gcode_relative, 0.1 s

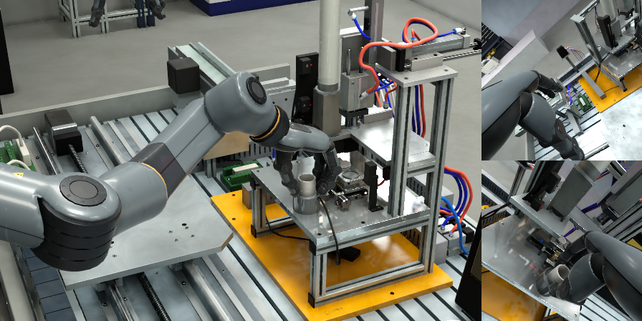R 749 -122 111, 12 1 -99, 99 2 12, 25, tips 17 24 124, 25 67 125, 6 64 125, -14 59 121. L 564 222 325, 0 0 -100, -100 0 0, 96, tips 17 13 122, 29 -106 123, 6 -107 125, -18 -107 121. Camera 205 -1131 760, 34 81 -47, 92 -40 -2

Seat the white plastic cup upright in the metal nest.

T1 G91 G1 X0.0 Y0.0 Z0.0 A0.0 B0.0 C0.0 S31.0
T1 M100 (thumb) 0.1 -2.4 0.0
T1 M100 (index) 0.6 2.7 0.1
T1 M100 (middle) 0.0 3.5 0.0
T1 M100 (ring) -0.6 3.7 0.0
